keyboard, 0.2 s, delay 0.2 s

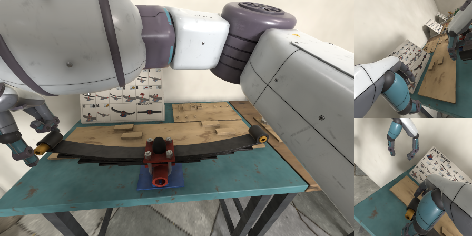R -338 229 266, 4 100 3, -27 -2 96, 62, tips 21 1 153, 21 114 155, 9 54 93. L -529 200 403, 19 97 18, -69 26 -68, 57, tips 21 -19 153, 30 -97 155, 6 -96 155. Base. Head -4 31. Camera 384, 0 52 86, 100 0 0

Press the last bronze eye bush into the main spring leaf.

R> a1 f2 w2 k1 e4 j1 L> x1
